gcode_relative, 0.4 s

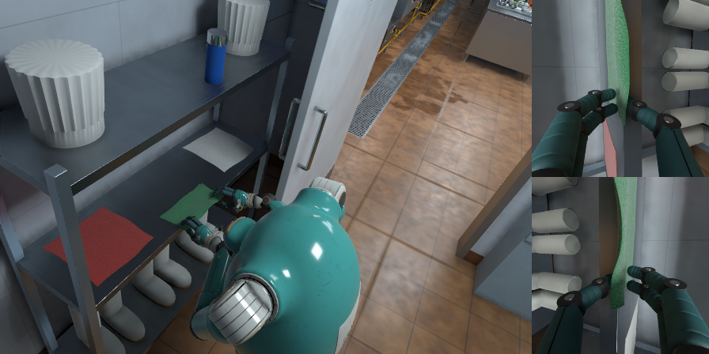R 459 -373 787, 93 21 -31, 30 8 95, 14, tips 0 -14 145, 12 17 146, -12 16 146. L 460 -169 787, 92 -25 -30, -29 8 -95, 7, tips 0 12 146, 12 -14 147, -12 -11 147. Camera -134 662 1950, 27 -72 -64, -86 -48 18

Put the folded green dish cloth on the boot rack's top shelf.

T1 G91 G1 X-0.8 Y-0.3 Z-0.5 A0.0 B0.0 C0.0 S0.6
T1 M100 (thumb) 0.0 5.9 0.0
T1 M100 (index) 0.0 -4.5 0.0
T1 M100 (middle) 0.0 -4.5 0.0
T2 G91 G1 X-1.1 Y-0.6 Z-0.1 A0.0 B0.0 C0.0 S0.0
T2 M100 (thumb) 0.0 -6.7 0.0
T2 M100 (index) 0.0 5.6 0.1
T2 M100 (middle) 0.0 5.5 -0.1
